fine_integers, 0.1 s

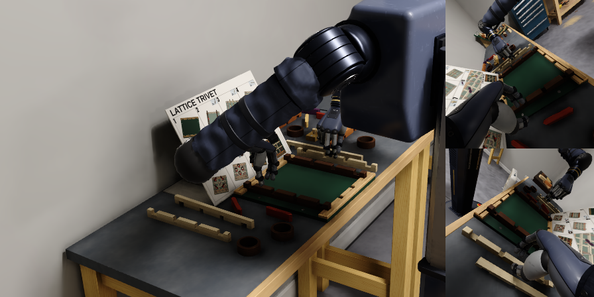R 453 -352 39, 0 0 -100, -14 99 0, 20, tips 15 29 125, 23 64 126, 7 64 125, -10 40 66, -22 39 60. L 431 6 92, -2 -2 -100, -14 99 -2, 26, tips 15 -27 124, 24 -68 125, 6 -67 125, -10 -40 66, -21 -39 60. Base. Camera -624 1194 866, 66 -64 -39, -72 -70 -6
45339,-35151,3937,2256,-31321,4,1960,1508,2946,12463,2340,6443,12580,659,6370,12536,-974,4017,6629,-2157,3903,5989,43053,570,9249,2200,-31169,259,2566,1525,-2658,12424,2371,-6752,12549,623,-6695,12512,-983,-4000,6602,-2092,-3877,5978,0,0,0

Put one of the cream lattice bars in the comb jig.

45346,-35167,3653,2259,-31321,17,1966,1497,2958,12479,2336,6437,12581,658,6389,12544,-976,3982,6602,-2146,3903,5995,44742,4464,9945,2170,-31212,145,2551,1537,-2637,12427,2369,-6758,12547,622,-6712,12519,-987,-3989,6599,-2067,-3872,5978,0,0,0
